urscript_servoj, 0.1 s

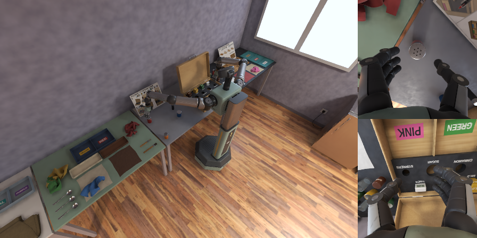R joints 122 61 -124 97 -82 14 29, 515 -424 200, 1 0 -100, -7 100 0, 68, tips 0 -44 145, 23 42 147, 0 42 147, -23 42 147. L joints 105 52 -132 41 -70 25 -152, 587 657 150, 9 7 -99, 59 -81 -1, 74, tips 0 47 145, 23 -45 146, 0 -45 146, -23 -45 146. Torso joints 737. Base. Camera -698 1185 1618, 52 -40 -76, -62 -79 -1
servoj([2.1248, 1.0589, -2.1678, 1.6914, -1.4276, 0.2449, 0.5041]) # right
rq_move(117) # right
set_thumb([0.000, -0.044, 0.145]) # right
set_index([0.023, 0.042, 0.147]) # right
set_middle([0.000, 0.042, 0.147]) # right
set_ring([-0.023, 0.042, 0.147]) # right
servoj([1.8299, 0.8993, -2.2954, 0.7115, -1.2225, 0.4376, -2.6485]) # left
rq_move(105) # left
set_thumb([0.000, 0.047, 0.145]) # left
set_index([0.023, -0.045, 0.146]) # left
set_middle([0.000, -0.045, 0.146]) # left
set_ring([-0.023, -0.045, 0.146]) # left
set_torso([0.737])
set_base([0.000, 0.000, 0.0000])

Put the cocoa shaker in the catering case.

servoj([2.1378, 1.0767, -2.1697, 1.6960, -1.4467, 0.2435, 0.4883]) # right
rq_move(115) # right
servoj([1.8189, 0.9017, -2.2915, 0.7127, -1.2109, 0.4353, -2.6435]) # left
rq_move(104) # left
